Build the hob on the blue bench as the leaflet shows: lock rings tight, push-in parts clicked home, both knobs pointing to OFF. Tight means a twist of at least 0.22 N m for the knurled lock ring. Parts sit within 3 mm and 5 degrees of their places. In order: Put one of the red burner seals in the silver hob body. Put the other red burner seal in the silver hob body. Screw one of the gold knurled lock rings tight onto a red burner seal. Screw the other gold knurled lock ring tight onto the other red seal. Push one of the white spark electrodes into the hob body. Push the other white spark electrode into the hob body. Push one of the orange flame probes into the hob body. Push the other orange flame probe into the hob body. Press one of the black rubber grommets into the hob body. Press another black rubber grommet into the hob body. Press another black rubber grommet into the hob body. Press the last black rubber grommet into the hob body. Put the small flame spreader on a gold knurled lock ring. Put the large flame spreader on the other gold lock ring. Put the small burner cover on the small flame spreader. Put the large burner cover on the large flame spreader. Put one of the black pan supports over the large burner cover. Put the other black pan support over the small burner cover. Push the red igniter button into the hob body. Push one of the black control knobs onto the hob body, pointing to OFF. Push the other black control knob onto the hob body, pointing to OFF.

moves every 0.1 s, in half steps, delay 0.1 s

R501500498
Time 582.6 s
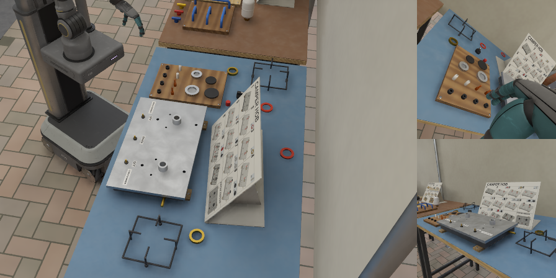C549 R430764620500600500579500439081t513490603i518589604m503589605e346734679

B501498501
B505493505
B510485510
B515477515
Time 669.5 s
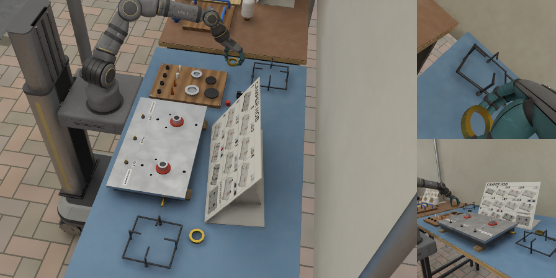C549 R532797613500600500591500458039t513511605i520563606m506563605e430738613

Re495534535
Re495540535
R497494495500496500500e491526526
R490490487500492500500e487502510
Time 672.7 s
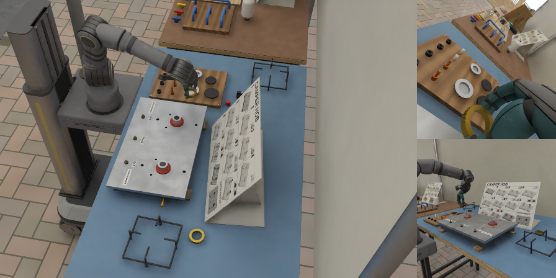C549 R487779544500600500528500596039t514511605i520563606m506563605e411720546

R469496449499458502500
R469496449500458500500
R472504452502458501500
R474512453502458501500
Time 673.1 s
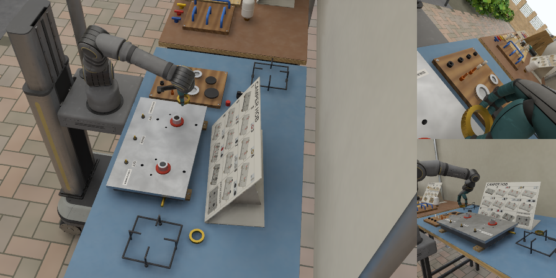C549 R481779535500600500501500600039t513511605i520563606m506563605e413724539

R480522458502458501500
R483530460503460500500e513532459
R487532469503466500500
R489526476503476500500
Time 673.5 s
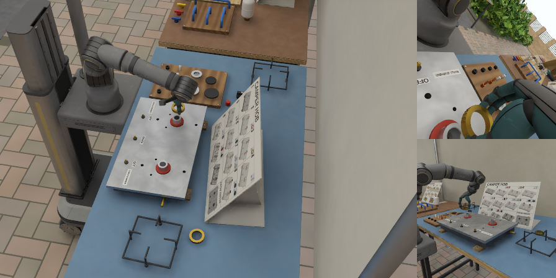C549 R477784527500600502473498596039t513511605i520563606m506563605e416729531

R494514485500484500500
R498506493
hold
hold
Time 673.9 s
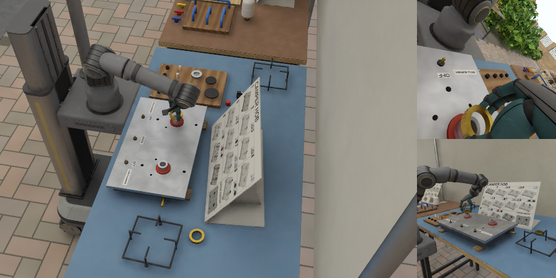C549 R476786525500600503466498594039t513511605i520563606m506563605e417731530

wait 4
R502500501
hold
hold
hold
R501502498
R501504498
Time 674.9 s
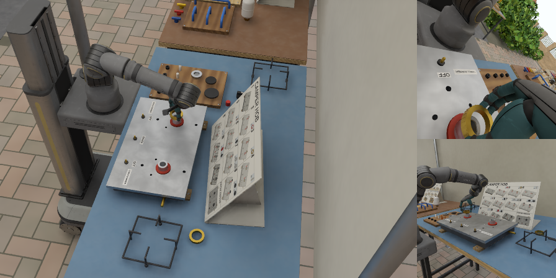C549 R477786525500600502466498594039t513511605i520563606m506563605e417731530

R500508497
R500508497
R500508497
R500506500
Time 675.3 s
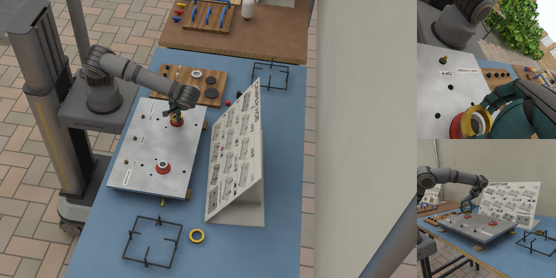C549 R476788525500600502466498594039t513511605i520563606m506563605e417731529

R500504500
hold
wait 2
R502500501
R503502500
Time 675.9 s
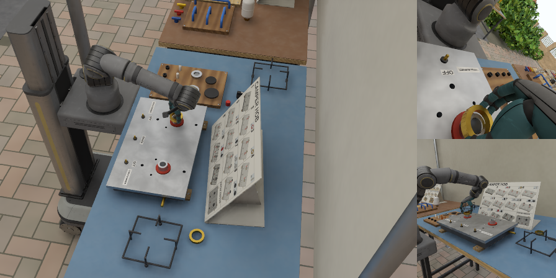C549 R476788525500600502466498594039t513511605i520563606m506563605e417731529

R503504500
R501506498
R500506500
R500506500
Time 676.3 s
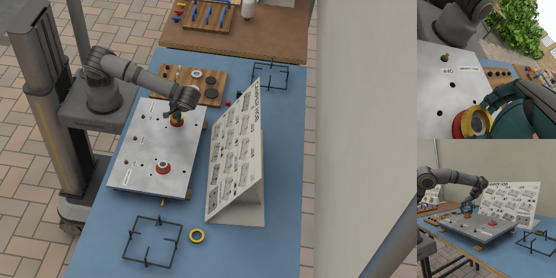C549 R477789525500600502466498594039t513511605i520563606m506563605e417732529

R500504500
R500504500
hold
R500502500
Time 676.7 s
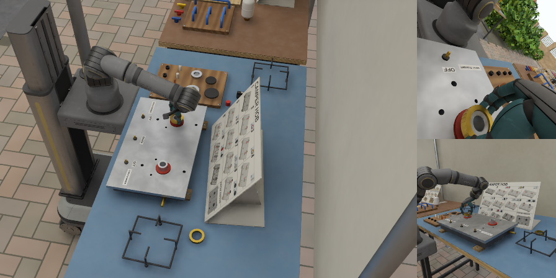C549 R477791525500600502466498594039t513511605i520563606m506563605e417732529

R500502500
hold
R502502501
R502502501
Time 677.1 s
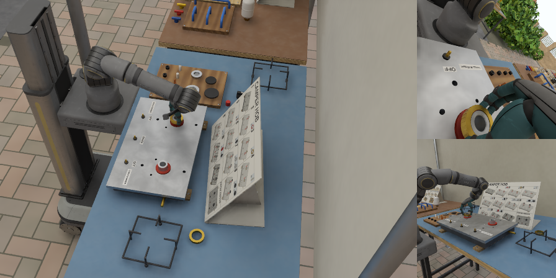C549 R477791525500600502466498594039t513511605i520563606m506563605e417732529

hold
R500502500
hold
hold
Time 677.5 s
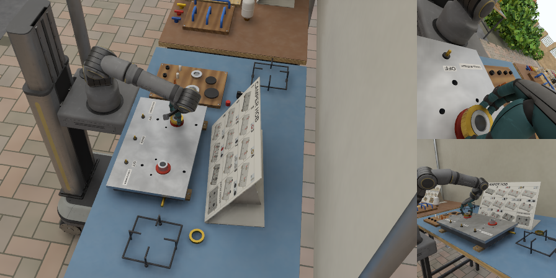C549 R477791525500600502466498594039t513511605i520563606m506563605e417732529

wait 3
R501502498
hold
R500504500
R500502500
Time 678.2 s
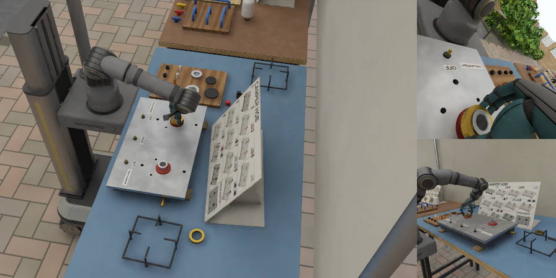C549 R477792525500600502466498594039t513511605i520563605m506563606e417732528

R500504500
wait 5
R500502500
hold
hold
hold
R500502500500500500500
R500502500497500500500
hold
R500502500497500500500
